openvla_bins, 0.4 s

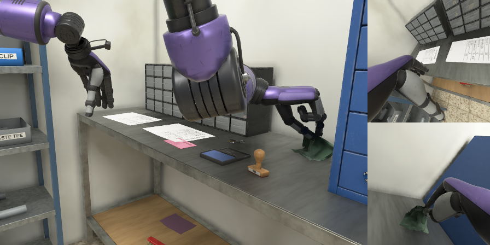R 457 36 986, 52 84 14, 85 -50 -18, 0, tips 27 72 216, 29 97 218, 12 79 110, -17 75 98, -39 74 89. L -351 -64 1175, -1 98 22, -11 21 -97, 168, tips 26 19 216, 37 -182 218, 7 -183 219, -22 -184 213, -49 -181 180. Camera 1207, 1 -98 -22

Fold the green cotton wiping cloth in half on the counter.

128 128 129 128 128 128 0 128 128 128 128 128 128 128 128 128 128 128 128 128 128 128 128 128 128 128 128 128 255 128 128 128 128 128 128 128 128 128 128 128 128 128 128 128
